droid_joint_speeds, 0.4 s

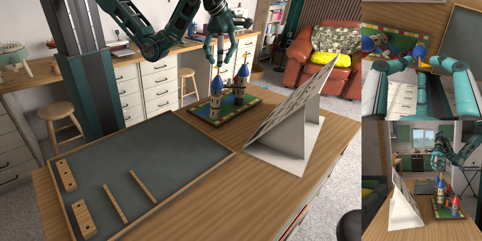R joints -7 39 107 30 -111 150, 551 105 258, 6 -1 -100, -57 -82 -3, 38, tips 0 -28 153, 23 13 152, -23 13 152. Torso joints 719. Base. Camera 829 -546 470, -47 68 -56, 83 56 -2

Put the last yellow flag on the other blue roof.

[0.48, 0.01, 0.09, 0.06, -0.02, 0.05, 0.60, 0.000, -0.009, 0.000, 0.007, 0.004, -0.001, -0.006, 0.005, 0.000, 0.000, 0.000, 0.000, 0.000]
